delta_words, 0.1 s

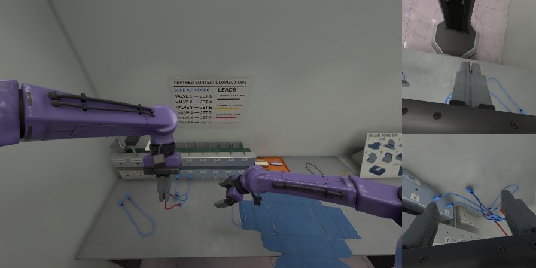R 85 583 307, -55 82 17, -30 0 -95, 89. L -104 377 196, 0 86 -50, -100 0 -1, 3. Base. Head 0 38. Camera 785, 0 62 79, 100 0 0

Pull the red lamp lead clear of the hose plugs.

R up 1 L up 1 close 3 B500500500 E500500
